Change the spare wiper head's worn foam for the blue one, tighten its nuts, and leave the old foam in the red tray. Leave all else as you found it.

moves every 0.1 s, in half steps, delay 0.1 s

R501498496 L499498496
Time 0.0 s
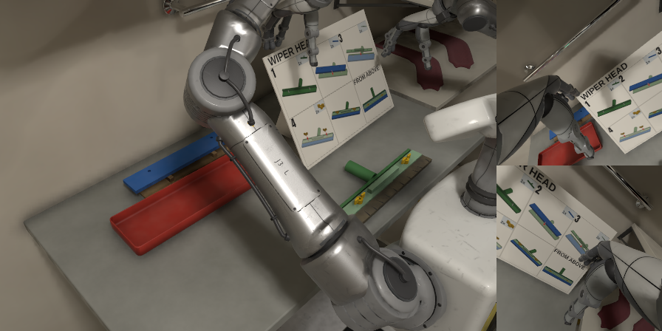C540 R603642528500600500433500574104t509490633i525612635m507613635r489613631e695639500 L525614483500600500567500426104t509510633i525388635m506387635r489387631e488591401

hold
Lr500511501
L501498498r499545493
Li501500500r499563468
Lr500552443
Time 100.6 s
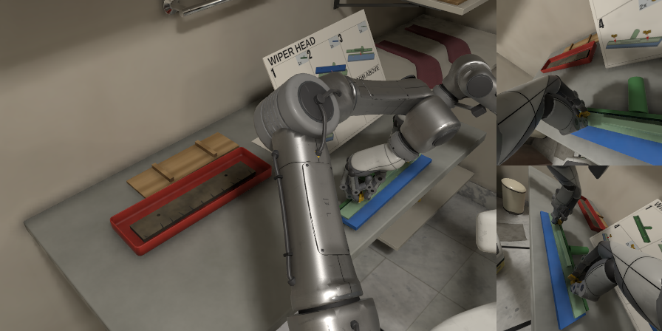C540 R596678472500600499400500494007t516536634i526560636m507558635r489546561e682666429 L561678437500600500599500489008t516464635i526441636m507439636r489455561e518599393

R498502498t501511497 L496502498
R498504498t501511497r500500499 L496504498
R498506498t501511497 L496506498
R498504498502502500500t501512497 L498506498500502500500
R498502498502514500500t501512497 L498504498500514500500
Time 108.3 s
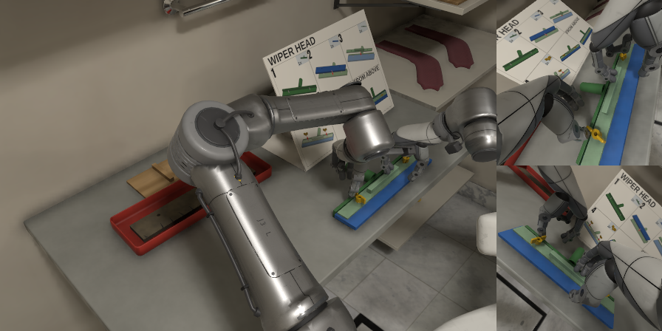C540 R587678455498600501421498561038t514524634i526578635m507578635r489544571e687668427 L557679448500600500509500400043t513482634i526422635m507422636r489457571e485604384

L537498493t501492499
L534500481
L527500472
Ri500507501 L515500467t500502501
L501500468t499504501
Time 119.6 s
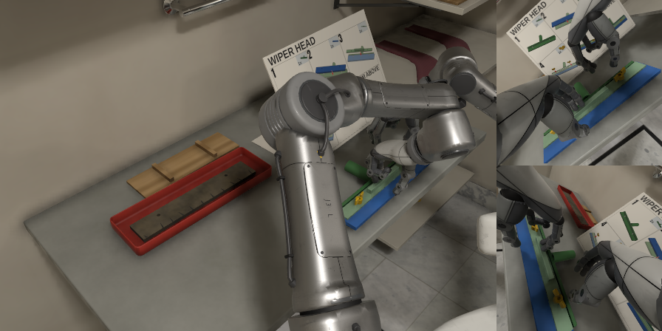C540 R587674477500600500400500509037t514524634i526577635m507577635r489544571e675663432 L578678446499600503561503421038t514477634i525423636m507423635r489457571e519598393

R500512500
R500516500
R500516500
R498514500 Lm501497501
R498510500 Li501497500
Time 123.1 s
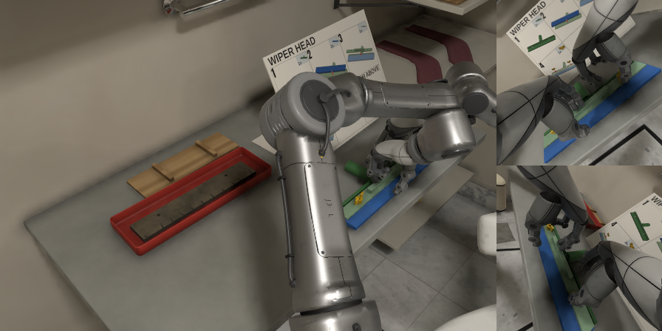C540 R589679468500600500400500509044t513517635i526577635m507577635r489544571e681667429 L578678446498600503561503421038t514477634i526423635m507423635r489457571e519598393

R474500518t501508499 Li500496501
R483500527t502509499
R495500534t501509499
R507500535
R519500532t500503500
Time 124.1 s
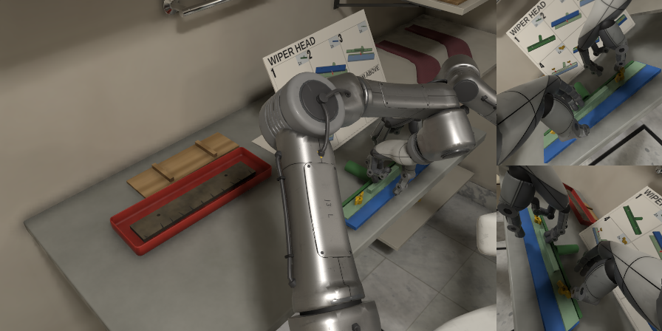C540 R590679477500600500400500509030t515531633i526577635m507577635r489544571e678666431 L578678446499600503561503421038t514477634i526423635m507422635r489457571e519598393

R507502469t498491501
R497500466t499492501
R494498475
hold
Rt500501500 Lm501494503
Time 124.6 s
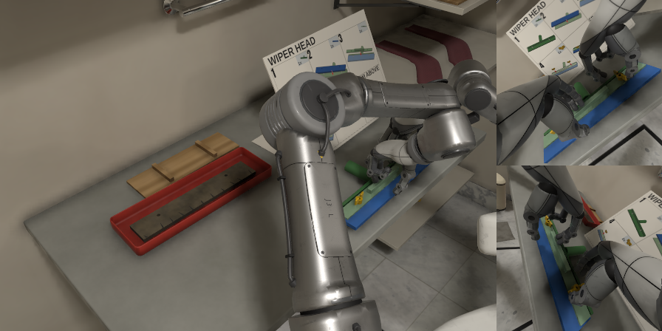C540 R593679470500600500400500509042t513519635i526577635m507577635r489544571e683667429 L578678446499600503561503421038t514477634i525422635m507422635r489457571e519598393

Rt500502500
R496500498t501503500
R487500489t501504499 Li501496501
R478500480t501505499
R470500481t501506499
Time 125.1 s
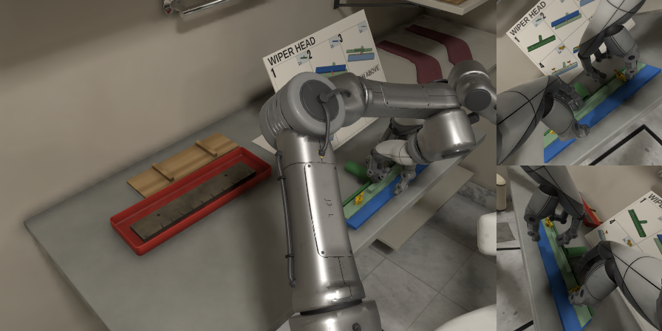C540 R591679469500600500400500509042t513519634i526577635m507577635r489544571e682668429 L578678446499600503561503421038t514477634i526422635m507422635r489457571e519598393

R465500491t501507499
R467500505
R472500515t501507499
R483500527t501507500
R493500533
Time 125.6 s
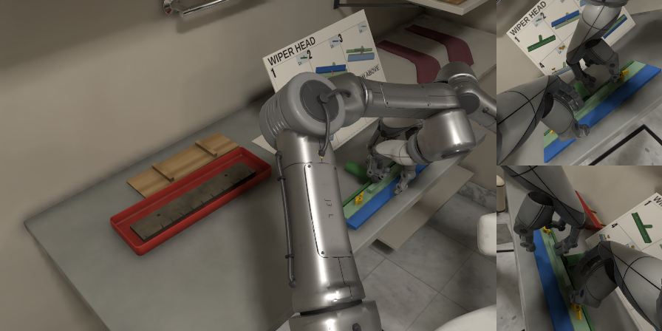C540 R584679469500600499400500509037t514524634i526577635m507577635r489544571e676667431 L578678446499600503561503421038t514477634i526422635m507422635r489457571e520598393

R507500535
R517500532t500501500
R528500525t500498500
R533502515t499496500e521490494 Li500496501
R532502501t499494501e527494491 Lm500494503
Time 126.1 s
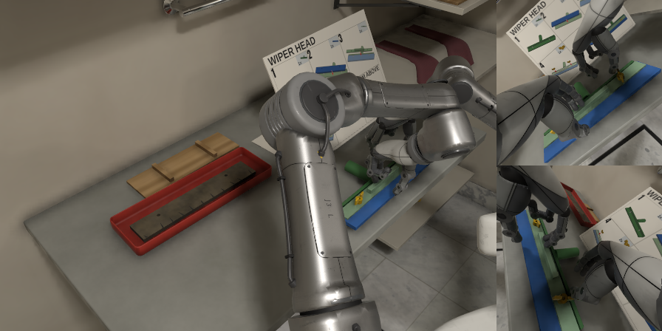C540 R587679476500600499400500509031t515531633i526577635m507577635r489544571e676666432 L578678446499600503561503421038t514477634i526422635m507422635r489457571e520598393

R527500489t499492501e525500490
R518500478t498491501
R509502471t499491501
R497502466t499493501
R485500464
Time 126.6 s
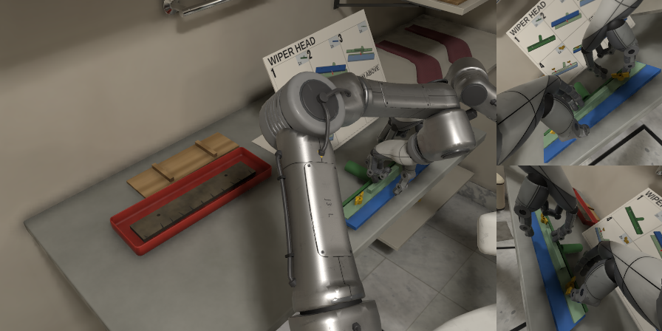C540 R593680473500600500400500509039t514522634i526577635m507577635r489544571e683666429 L578678446499600503561503421038t514477634i525422635m507422635r489457571e519598393

R475500469
R468500477
R467500491t501504499
R468500503t501506499
R472500515t501508499
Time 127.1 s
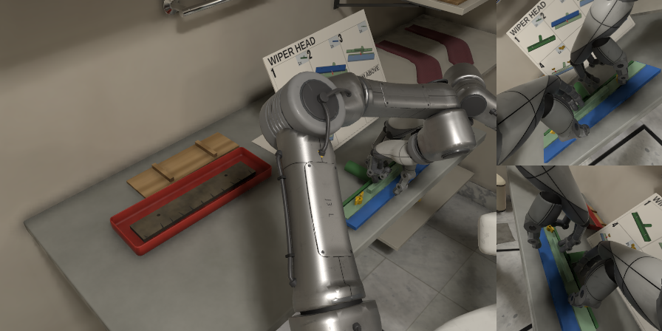C540 R587680467500600500400500509045t513517635i526577635m507577635r489544571e680667430 L578678446499600503561503421038t514477634i525422635m507422635r489457571e519598393

R481500526t501508499
R495500534t501509499
R505500535
R515500532t501504500
R526500527t500500501
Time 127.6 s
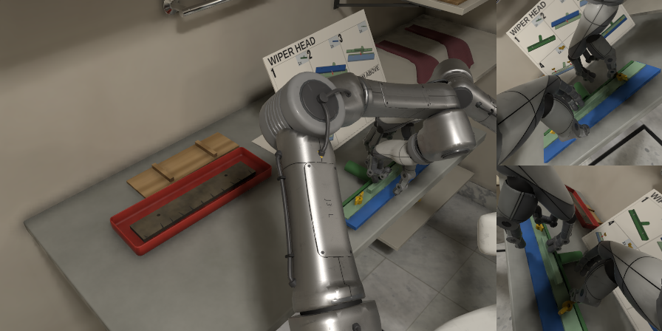C540 R585680474500600499400500509033t515528633i526577635m507577635r489544571e676666432 L578678446499600503561503421039t514477634i526422635m507422635r489457571e520598393

R531502517t500498501 Lm501494503
R532502503t499495501
R527502489t499493501
R522500480t499492501
R511500471t498491501 Li501496501
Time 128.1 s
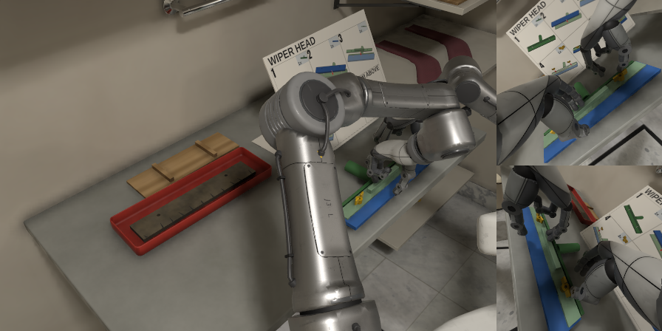C540 R592680476500600500400500509031t515530634i526577635m507577635r489544571e680666430 L578678446499600503561503421038t514477634i526422635m507422635r489457571e519598393

R499500466t499492501
R485500464t499494500
R477500468
R470500477t500501500
R465500489t501504500
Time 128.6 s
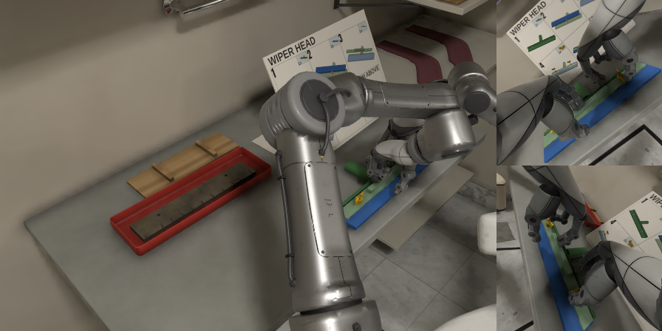C540 R591680469500600500400500509044t513517634i526577635m507577635r489544571e683667429 L578678446499600503561503421038t514477634i526422635m507422635r489457571e519598393

R466500503t501506500 Lm500494503
R470500515t501508499
R482500524t502509499
R493500531t502509499
R503500534t501507499
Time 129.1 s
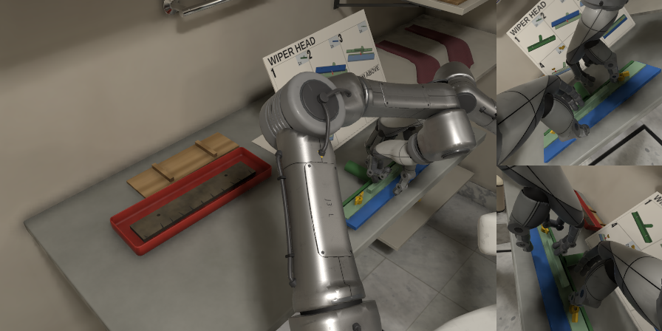C540 R584680471500600499400500509039t514522634i526577635m507577635r489544571e676667431 L578678446499600503561503421038t514477634i526422635m507422635r489457571e520598393

R511500533 Li500497501
R516502524
R519500516t500498501
R515500507t499496501
R510500503t499495501
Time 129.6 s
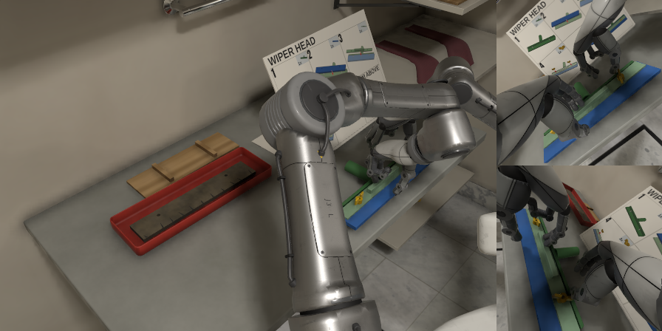C540 R587680477500600499400500509031t515530633i526577635m507577635r489544571e676666432 L578678446499600503561503421038t514477634i526422636m507422635r489457571e520598393

R506502501t499493501
Rt499492501
Rt498491501
Rt498490501
Rt498489501
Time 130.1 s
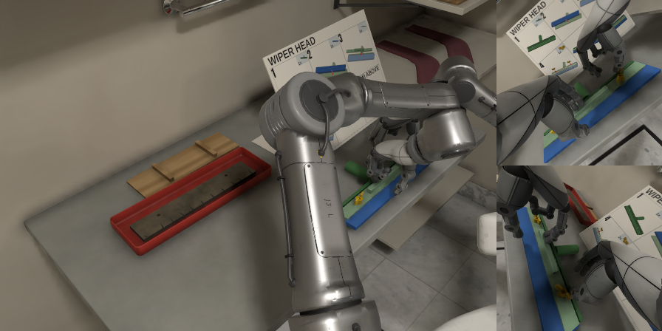C540 R588680477500600500400500509032t515529633i526577635m507577635r489544571e677666431 L578678446499600503561503421038t514477634i526422636m507422635r489457571e519598393

R498500500t499496501i500501500 Lt500498500i501500500m500499501
R492496497t500503500i500498500m500498500 Lt501492499i500503500m500503500
R490492497t501510498i499495499m500495498r500500497 L498518498t501486497i499507499m500506499r500500497
R492484497t501518496i499491499m500492498 L498510496t501484496i499508499m500507498
R498476498500502500500t499496501i500500501m500500501r500500501 L499496494t499505501i500500501m500499501r500500501
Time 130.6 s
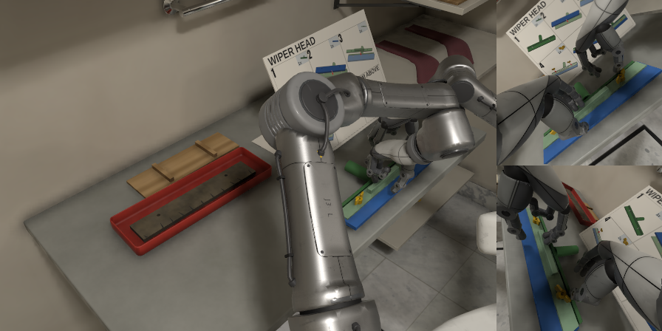C540 R587679477500600499400500509029t515530633i525575635m507575635r489544571e676666432 L578678446499600503561503421029t515469633i525424635m507425635r489457570e519598393

R503464494500506500500i501503501 L499478492
R509464489500514500500 L489466489496496500500
R517474486500524500500 L466466481498484500500m500499500
R524488484500530500500m500501500 L447478471500474500500
R524496484500532500500 L439490470500470500500
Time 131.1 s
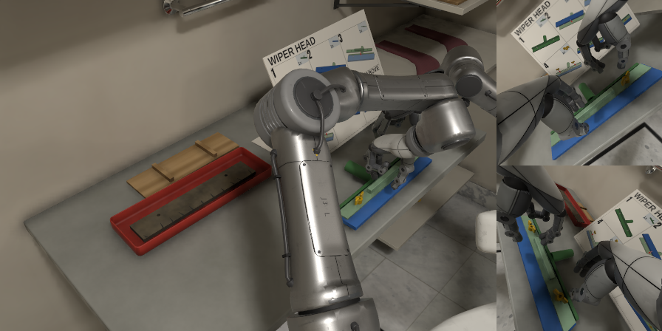C540 R590672475500600499402500522033t515526634i526575635m507575636r489544571e681662430 L574673443500600500566501425033t515474634i525425636m507424635r489457571e515594389

R521498486500530500500 L440496472500472500500
R517500488500526500500 L450498475498476500500
R513502491500520498500 L462502480498482500500
R509506493500512498500 L477508488500490500500
R505510494500506500500 L487510493500494500500
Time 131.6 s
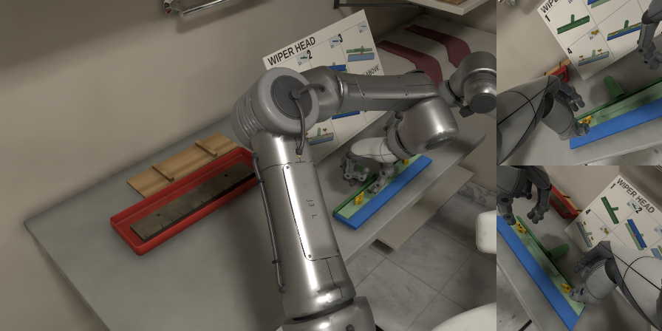C540 R595672473500600499409500542034t514526634i526575635m507576636r489544571e687662427 L562672438500600500580500440034t515474634i525425636m507424635r489457571e509593387

R500508496 L494508495
R500506498500502500500 L498506498
hold
hold
hold
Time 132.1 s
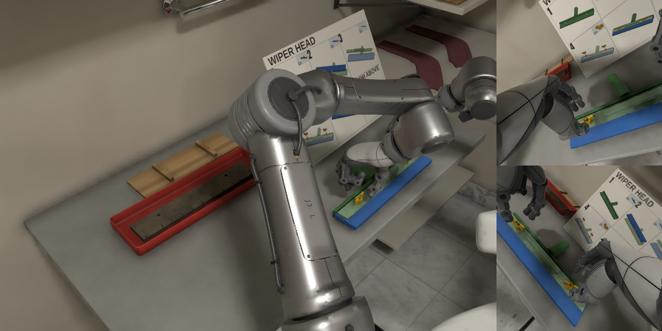C540 R595674473500600499411500545034t514526634i526575635m507576636r489544571e688663427 L560674437500600500581500442034t515474634i525425636m507424635r489457571e508594387

hold
hold
R498496496 L498498496
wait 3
R498506498500494500500t500502500i500498500m500498500 L498508498t500498500i500503500m500501500
R498514498500488500500t501506500i500495500m500494500 L496516498t501494500i500507500m500505500
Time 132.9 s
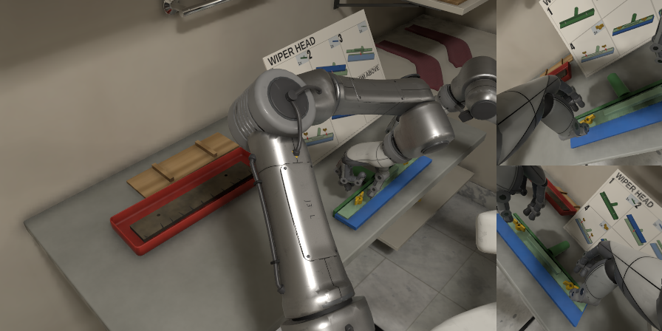C540 R595674472500600499411500545034t514526634i526575635m507576636r489544571e688663427 L560674437500600500581500442033t515474634i525425636m507424635r489457571e508594387

R498520498500488500500i500495500 L496522498
R498522496t501505500i500495500m500494500 L498520498500498500500t501495500i500507499m500505500
R500516496t501504500i500495500m500494500 L500516496t501496500i500507499m500505500
R500510498t501504500i500495500m500494500 L498510496t501496500i500506500m500505500
Rt501504500i500494500m500494500 L498504498t501496500i500504500m500505500
